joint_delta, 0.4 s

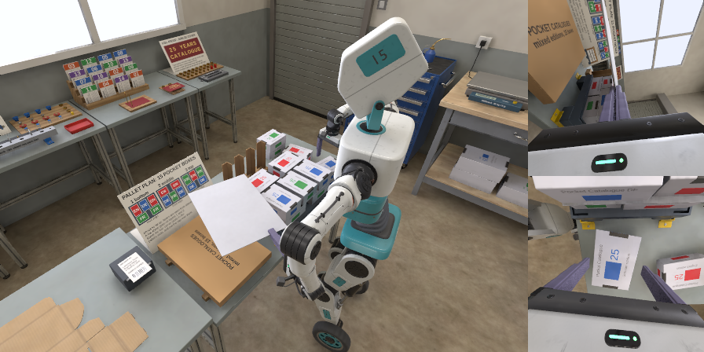R joints 103 83 -122 138 -104 76 -12, 283 -315 152, 0 0 -100, 93 -37 0, 123. L joints -42 104 -52 119 66 87 -109, 283 337 232, 85 -53 0, 0 0 100, 2. Torso joints 382. Base. Camera -49 999 1122, 37 -68 -64, -88 -48 0

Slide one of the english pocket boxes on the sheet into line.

R499502501501500502500500 L506521574454370432608498 B500500500
